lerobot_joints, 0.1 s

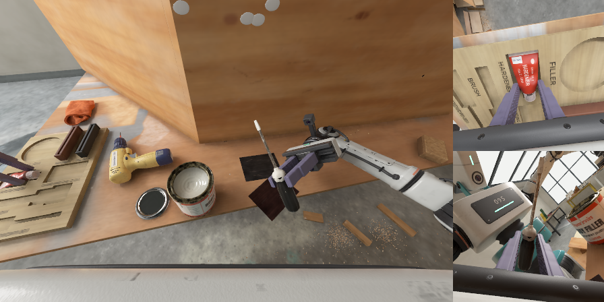R joints 47 47 -64 85 -18 100 -47, 302 -122 1066, -66 73 20, 35 53 -77, 32. L joints -64 137 -42 48 -147 -77 33, 385 648 944, 5 -26 -97, 98 20 -1, 39. Torso joints 402. Base. Head 0 51. Camera 146 0 1364, 62 0 -78, 0 -100 0
{"right_j1.pos": 46.6, "right_j2.pos": 47.4, "right_j3.pos": -64.4, "right_j4.pos": 85.1, "right_j5.pos": -17.6, "right_j6.pos": 100.3, "right_j7.pos": -46.7, "right_grip.pos": 25, "left_j1.pos": -63.7, "left_j2.pos": 136.5, "left_j3.pos": -41.9, "left_j4.pos": 48.3, "left_j5.pos": -146.8, "left_j6.pos": -76.8, "left_j7.pos": 33.1, "left_grip.pos": 30, "t1.pos": 401.7, "forward.pos": 0.0, "left.pos": 0.0, "turn_left.pos": 0.0, "pan.pos": 0.0, "tilt.pos": 51.5}

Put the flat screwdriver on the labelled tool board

{"right_j1.pos": 46.6, "right_j2.pos": 47.4, "right_j3.pos": -64.4, "right_j4.pos": 85.1, "right_j5.pos": -17.5, "right_j6.pos": 100.3, "right_j7.pos": -46.6, "right_grip.pos": 0, "left_j1.pos": -63.7, "left_j2.pos": 136.5, "left_j3.pos": -41.9, "left_j4.pos": 48.3, "left_j5.pos": -146.8, "left_j6.pos": -76.8, "left_j7.pos": 33.1, "left_grip.pos": 39, "t1.pos": 401.7, "forward.pos": -0.1, "left.pos": 0.0, "turn_left.pos": 0.0, "pan.pos": 0.0, "tilt.pos": 51.4}
